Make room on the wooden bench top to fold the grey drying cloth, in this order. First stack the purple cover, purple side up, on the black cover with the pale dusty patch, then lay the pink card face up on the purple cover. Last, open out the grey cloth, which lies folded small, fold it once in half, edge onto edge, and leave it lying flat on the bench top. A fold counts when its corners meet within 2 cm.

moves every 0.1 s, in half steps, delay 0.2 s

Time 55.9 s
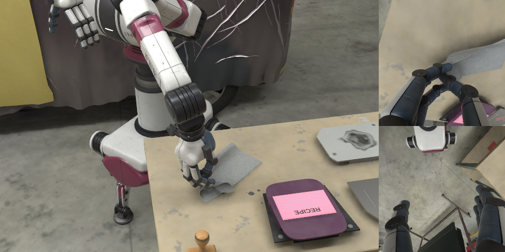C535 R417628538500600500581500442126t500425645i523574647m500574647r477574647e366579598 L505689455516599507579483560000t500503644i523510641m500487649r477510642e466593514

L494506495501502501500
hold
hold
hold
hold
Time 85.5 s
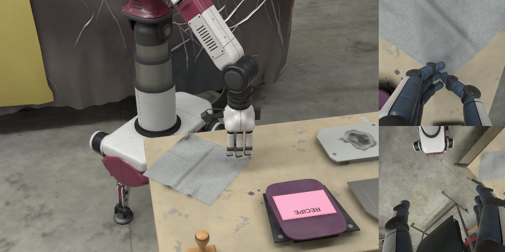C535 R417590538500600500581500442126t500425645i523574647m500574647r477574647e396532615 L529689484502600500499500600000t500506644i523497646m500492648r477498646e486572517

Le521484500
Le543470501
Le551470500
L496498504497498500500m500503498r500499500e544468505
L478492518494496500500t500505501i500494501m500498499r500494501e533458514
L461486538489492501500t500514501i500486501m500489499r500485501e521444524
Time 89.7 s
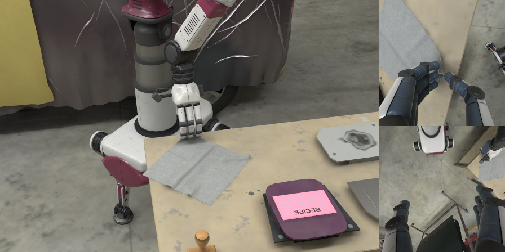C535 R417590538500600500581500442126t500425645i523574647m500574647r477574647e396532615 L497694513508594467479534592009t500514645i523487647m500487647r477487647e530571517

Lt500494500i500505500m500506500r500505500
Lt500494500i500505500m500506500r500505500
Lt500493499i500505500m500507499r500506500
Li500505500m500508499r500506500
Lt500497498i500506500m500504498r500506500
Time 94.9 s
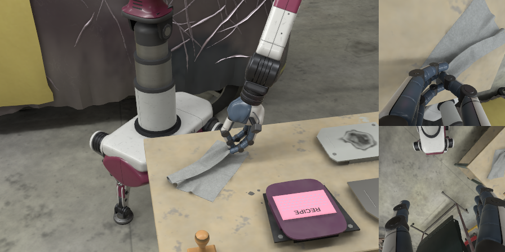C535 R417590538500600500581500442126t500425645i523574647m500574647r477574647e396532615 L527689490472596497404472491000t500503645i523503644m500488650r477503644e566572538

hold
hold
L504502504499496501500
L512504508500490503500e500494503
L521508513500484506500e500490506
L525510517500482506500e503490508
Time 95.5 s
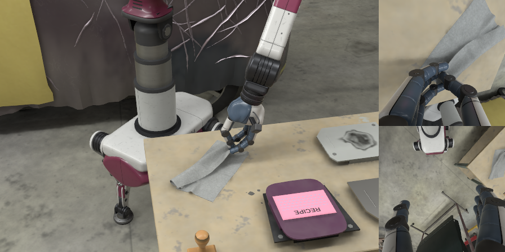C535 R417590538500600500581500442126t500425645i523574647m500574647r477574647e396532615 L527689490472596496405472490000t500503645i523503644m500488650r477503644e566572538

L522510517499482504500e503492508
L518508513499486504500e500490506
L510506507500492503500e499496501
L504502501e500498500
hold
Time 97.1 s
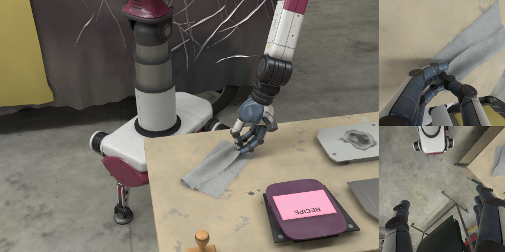C535 R417590538500600500581500442126t500425645i523574647m500574647r477574647e396532615 L533693495469595491409468474000t500503645i523503644m500488650r477503644e567571539

L500500500t500502498i500489502m500506496r500489502
Lt500515500i500483503m500496497r500482503
Lt500519500i500482502m500492497r500483502
Lt500520500i500484501m500490497r500484501
Lt500512500m500493499
Lt500505500m500497500
hold
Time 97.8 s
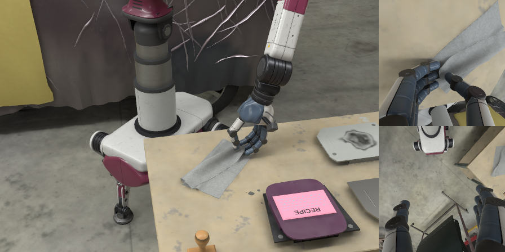C535 R417590538500600500581500442126t500425645i523574647m500574647r477574647e396532615 L533693495469595491409468474017t500517645i523485646m500482646r477486646e567571539

hold
hold
L503476500503496494500
L500452497507488490500
L479446476510476482500
L458456451513466477500e398448452
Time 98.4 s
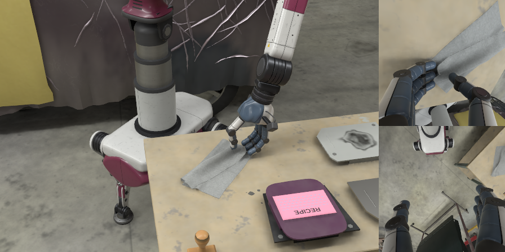C535 R417590538500600500581500442126t500425645i523574647m500574647r477574647e396532615 L534692495470595491409469473026t500523645i523479646m500479646r477480646e565568539

L440472435517460475500e389474441
L432482429516458476500e395498441
L431490427516458476500e403518443
L431492427519456476500e414536447
L431500430523454478500e425562446
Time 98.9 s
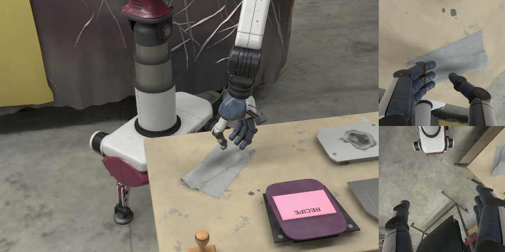C535 R417590538500600500581500442126t500425645i523574647m500574647r477574647e396532615 L523682482491600497417491444025t500523645i523479646m500479646r477480646e541558527

L434508433524452479500e430586446
L442516442527452482500e434604451
L446516449527456484500e427616459
L454516456523462486500e430624470
L462514461519470488500e428630484
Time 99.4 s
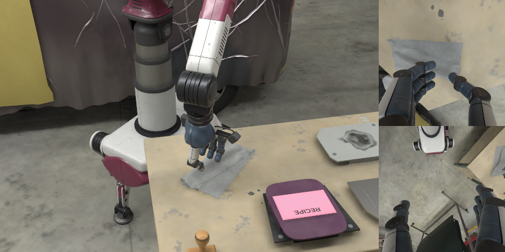C535 R417590538500600500581500442126t500425645i523574647m500574647r477574647e396532615 L506682465509598520448521417025t500523645i523479646m500479646r477480646e520576513

L476510467514476491500e429636495
L481508483510484495500e434636511
L490506496504492498500e458592511
Le485536505
hold
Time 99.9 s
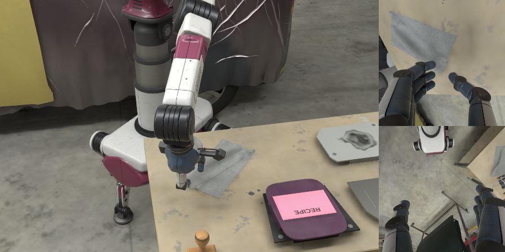C535 R417590538500600500581500442126t500425645i523574647m500574647r477574647e396532615 L496685457510592539474540412025t500523645i523479646m500479646r477480646e501611510

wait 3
L500500500500500500500
R500500500
hold
R500502500e500504500 L500498497e497506500
R500504500e500506500 Le496510499
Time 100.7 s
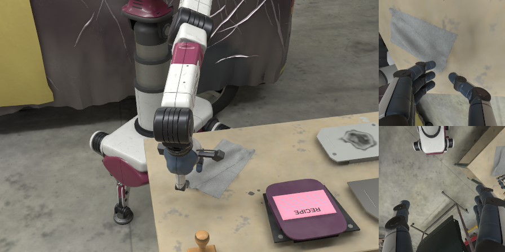C535 R417590538500600500581500442126t500425645i523574647m500574647r477574647e396531615 L496686457510591539475541412025t500523645i523479646m500479646r477480646e499616511

R500504500e500506500 Le500498497
R500504500e500504500 Le508478494
R500504500e500504500 Le511474494
R500504500e500506500 Le510482495
R500506500e500506500
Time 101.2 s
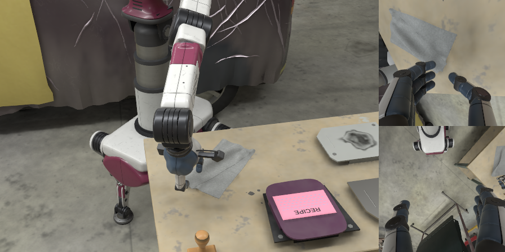C535 R417591538500600500581500442126t500425645i523574647m500574647r477574647e396532615 L496685457510591539475541412025t500523645i523479646m500479646r477480646e499615511

R500506500e499504501
Re499504501 L500500500
R500502500
hold
R500502500
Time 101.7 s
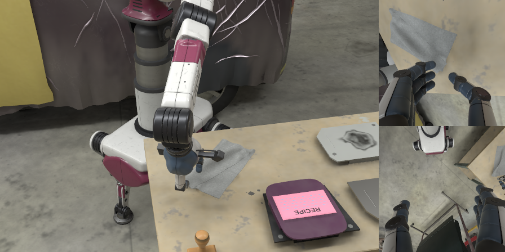C535 R417592538500600500581500442126t500425645i523574647m500574647r477574647e396534615 L496685457510591539475541412025t500523645i523479646m500479646r477480646e501611510

hold
hold
hold
L506500500492500500500
L510500501482500502500e565408494
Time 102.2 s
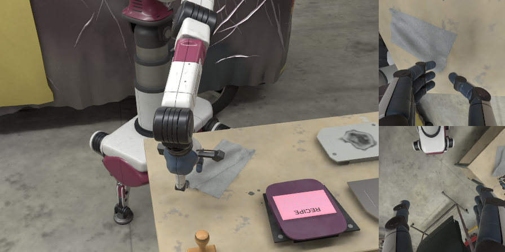C535 R417593538500600500581500442126t500425645i523574647m500574647r477574647e396534615 L496685457510591539475541412025t500523645i523479646m500479646r477480646e502611510

L512496505476500506500e588408504
L510496504474500509500e587428511
L507496501475500507500
L506498503479500505500
L503498503
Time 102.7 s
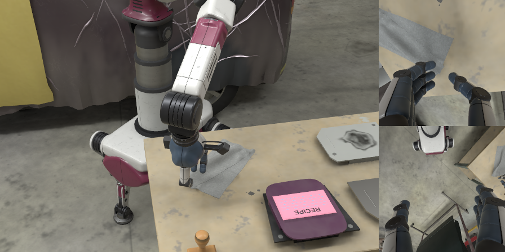C535 R417593538500600500581500442126t500425645i523574647m500574647r477574647e396534615 L499685457507597522474523406025t500523645i523479646m500479646r477480646e517593510

L501500501496500502500
hold
hold
L501500501
R500500500 L501498501
R500506500
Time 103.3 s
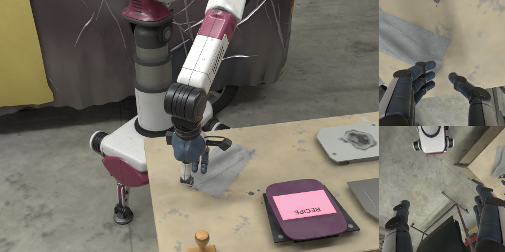C535 R417593538500600500581500442126t500425645i523574647m500574647r477574647e396534615 L499685457505599515474515405025t500523645i523479646m500479646r477480646e524588512

R499512499e506506503 Le503504500
R499516499e507514501 Le506506500
R501520499e506518500 L500498500e507506501
R501526499e503522500 Le510506501
R500530500e501524499 Le510510501
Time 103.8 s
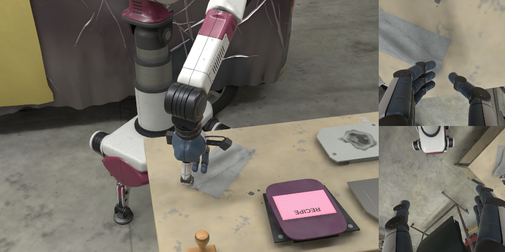C535 R417595538500600500581500442126t500425645i523574647m500574647r477574647e397536615 L499685457505599515474516405025t500523645i523479646m500479646r477480646e524588512

R499534499e499530499 L500498500e513512501
R499538499e497532497 Le513512501
R499542499501500499500e496534496 Le514514502
R499542499e493534496 Le516514501
R499544499e493534496 L500496500e516516501
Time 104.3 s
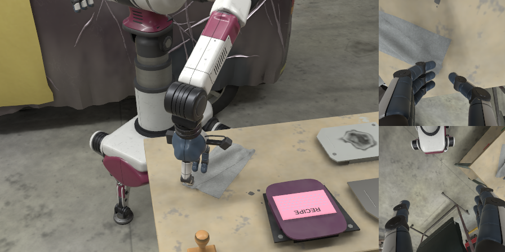C535 R417605537500600501581500442126t500425645i523574647m500574647r477574647e396544614 L499685457505599515474515405025t500523645i523479646m500479646r477480646e528592512

R500546500e491534495 L500498500e516518501
R500546500e490534496 Le516520501
R500544500e488536495 Le516522501
R499544499e487536494 Le518524500
R500542500e484536494 Le517526499
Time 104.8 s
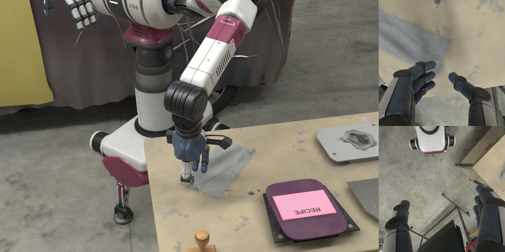C535 R416616537500600501581500442126t500425645i523574647m500574647r477574647e394552613 L499684457505599514474515405025t500523645i523479646m500479646r477480646e532595512

R501540501e470540489 L500500500e517528499
R501536501e454544483 L500502500e514528499
R500532500e446546479 Le511526499
R499528501e448542477 L500502500e510524498
R501522501e455538478 Le510524498
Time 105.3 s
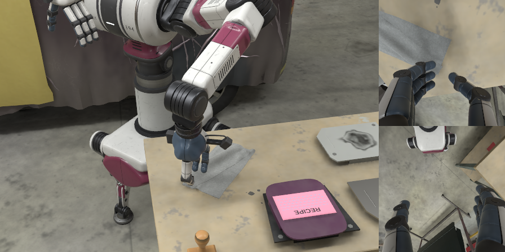C535 R417627537500600501581500442126t500425645i523574647m500574647r477574647e387562611 L499685457504599514474515405025t500523645i523479646m500479646r477480646e537602513

R503518503e465532482 L499502501e521544495
R501516501e472526486 L500504500e525556493
R500510500500500500500e480518490 Le519546493
R503504503499500501500e488510495
L500502503
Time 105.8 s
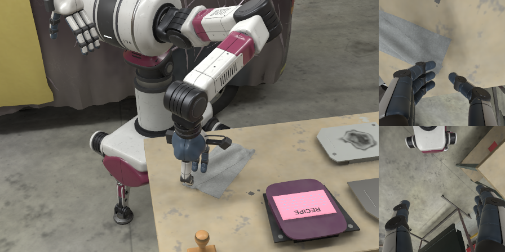C535 R417632538500600501581500442126t500425645i523574647m500574647r477574647e377571606 L499685457504599515474515405025t500523645i523479646m500479646r477480646e542612512

hold
R499502499
hold
hold
Li500499501r500499501
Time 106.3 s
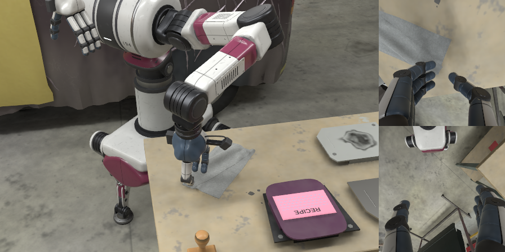C535 R417633538500600500581500442126t500425645i523574647m500574647r477574647e375572606 L499685457505599515474516405025t500523645i523479646m500479646r477480646e543615512

Lt500509503i500486504m500491503r500488503
Lt500527506i500457502m500473505r500459503
Lt500541503i500433490m500457502r500432491
Lt500545498i500438484m500456497r500436485
Lt500534495m500469495
Li500482489
Lt500510496i500489491r500492494
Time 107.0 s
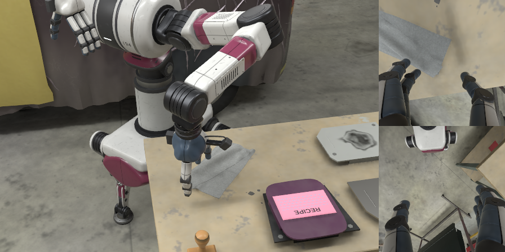C535 R417633538500600500581500442126t500425645i523574647m500574647r477574647e375572606 L499685457505599515474516405096t500555650i523421644m500442651r477421645e543615512

Lt500505498r500495496
L500502500500502500500t500497499m500505500r500494494
L501502501499508501500t500489500i500497498m500512500e508514500
L503502505499514501500t500488500e516520503
L506502508497518503500t500489499m500510499e523526507
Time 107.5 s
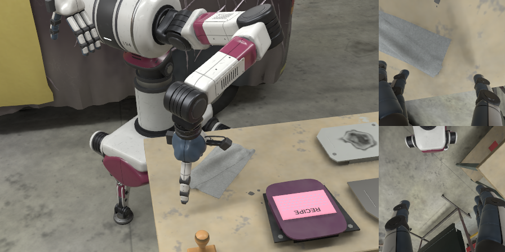C535 R417633538500600500581500442126t500425645i523574647m500574647r477574647e375572606 L499685457505599515473516405126t500574645i523399630m500427647r477401632e543615512

L503502508495524503500t500492499m500511499e526528510
L503504508495526503500t500494500m500511500e525530509
L505504510496526504500t500495500m500512500e525534509
L505504510496526504500t500494500m500513500e525538509
L505504510495526503500t500493500m500512500e522536509
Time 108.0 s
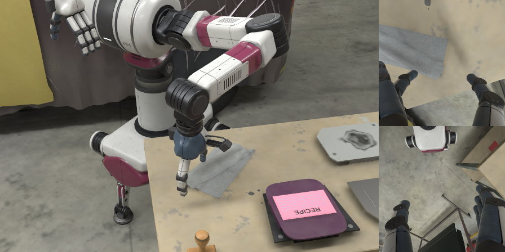C535 R417633538500600500581500442126t500425645i523574647m500574647r477574647e375572606 L500685459505599510456511411096t500559645i523397629m500446646r477402633e548622513

L505504510496526502500t500492500m500512500e520534507
L505502510496526504500t500491500m500512500e519534509
L505502510496526504500t500491500m500512500e519532509
L505502510495524503500t500491500m500512500e518530510
L505504510496524502500t500491500m500512500e513528512
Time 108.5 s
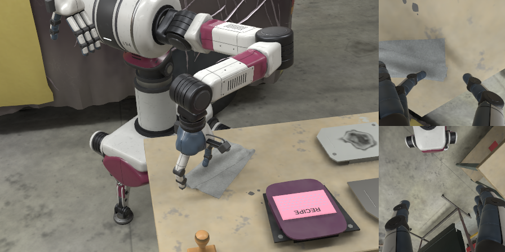C535 R417633538500600500581500442126t500425645i523574647m500574647r477574647e375572606 L501686461503600505435506424070t500551645i523397629m500463647r477402633e554631516

L505504510497524503500t500491500m500512500e512524511
L505502507497520503500t500489500m500505500e509518511
L503502505497516503500t500489500m500505500e508512509
Lt500488500m500503500
Lt500487499
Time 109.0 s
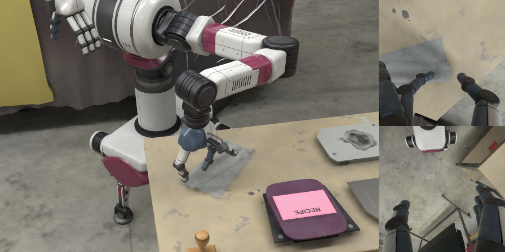C535 R417633538500600500581500442126t500425645i523574647m500574647r477574647e375573606 L502687463501600501421501439042t500539645i523397629m500479647r477402633e558638519

Lt500487499
Lt500497499i500501501m500505499r500496496
Lt500499500i500501500m500501500r500495496
Lt500499500m500502500
Lt500493498i500501501m500507497r500497497
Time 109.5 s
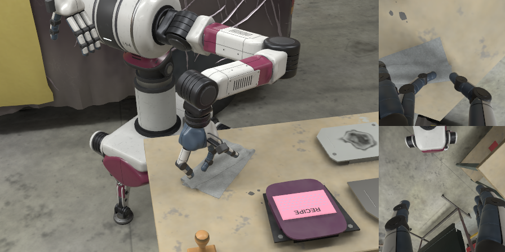C535 R417633538500600500581500442126t500425645i523574647m500574647r477574647e375572606 L503687464500600500418500442023t500523645i523397629m500482646r477402633e559639519

Lt500499500i500498498m500501500r500497497
Lt500495499i500498498m500506498r500500499
Lt500499501i500496497m500495502r500496496
Lr500496496
Lr500496496
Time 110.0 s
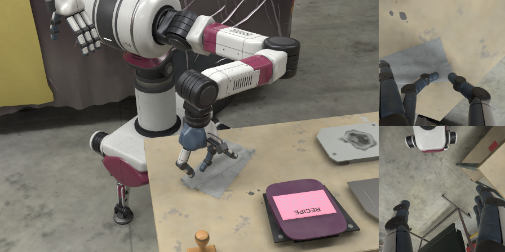C535 R417633538500600500581500442126t500425645i523574647m500574647r477574647e375572606 L503687464500600500418500442016t500521644i523401632m500487645r477401632e559639519

hold
L500502500
L500510500m500499500
L500520503r500493494
L500528503
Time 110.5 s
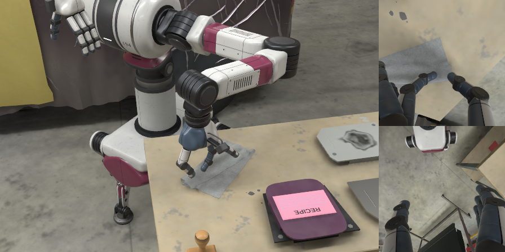C535 R417633538500600500581500442126t500425645i523574647m500574647r477574647e375572606 L503687464500600500418500442019t500520645i523397629m500483647r477402633e559639519

L501532501r500496496
L501528501
L500522500
L500514500r500497497
L500508500r500496496
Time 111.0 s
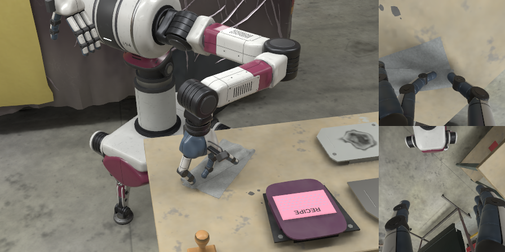C535 R417633538500600500581500442126t500425645i523574647m500574647r477574647e375572606 L503694464500600500418500442020t500520645i523397629m500482647r477399631e559641520

Lr500496496
Lr500496496
Lr500496496
Lr500496496
Lt500499500m500501500
Lt500495500m500505500
L500500500499500499500
Lt500495500m500505500
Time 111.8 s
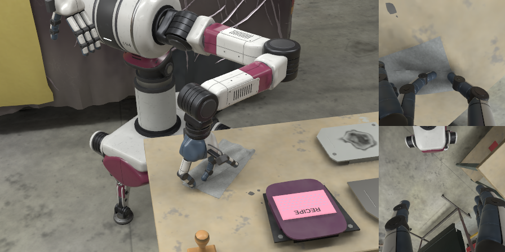C535 R417633538500600500581500442126t500425645i523574647m500574647r477574647e375572606 L503696464500600500418500442020t500520645i523397629m500482647r477401633e559641520

Lt500495500m500506500r500496496
Lt500495500m500506500
Lt500495500m500506500
Lt500495500m500506500
Lt500495500m500506500
